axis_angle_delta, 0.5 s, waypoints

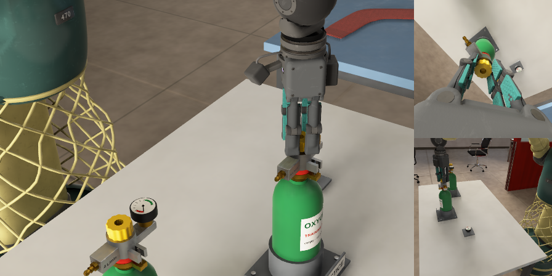R 913 -245 289, 0 0 -100, -53 85 0, 31. Camera 1220 -978 820, -45 70 -56, 85 52 -5

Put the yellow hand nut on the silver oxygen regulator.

position: -0.1 -0.1 0.0; rotation: -0.32 0.45 -0.83 0.9; gripper: 4.8
